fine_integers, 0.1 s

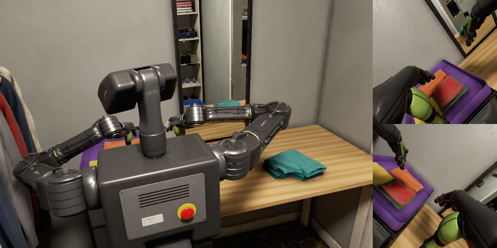R 449 -145 1059, 34 7 -94, 92 19 34, 96, tips 15 -10 124, 21 103 125, 4 104 126, -13 103 122, -27 100 105. L 463 34 1060, 32 -11 -94, -89 30 -34, 96, tips 15 10 124, 21 -102 125, 4 -103 126, -12 -104 122, -28 -102 103. Base. Camera -604 77 1580, 89 -23 -40, -28 -96 -6
44932,-14469,105858,18294,22436,4021,9600,1476,-985,12371,2148,10257,12525,381,10355,12568,-1302,10328,12173,-2698,9952,10480,46275,3378,105974,-16987,23637,-4157,9600,1493,982,12374,2095,-10211,12543,368,-10347,12558,-1240,-10377,12200,-2760,-10223,10345,0,0,0

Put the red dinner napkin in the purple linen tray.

done
